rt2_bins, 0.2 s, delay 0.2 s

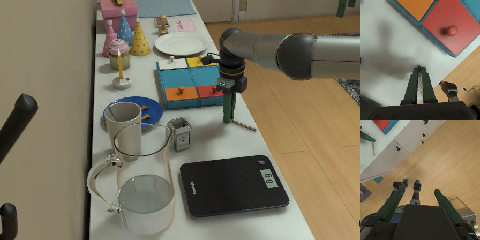R 388 -151 273, 0 0 -100, 0 -100 0, 80. L 561 150 13, 0 0 -100, 0 -100 0, 9. Camera 100 989 679, 49 -65 -58, -81 -59 -1

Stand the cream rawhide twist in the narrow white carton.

0 128 128 128 128 128 128 0 129 129 132 128 126 128 234
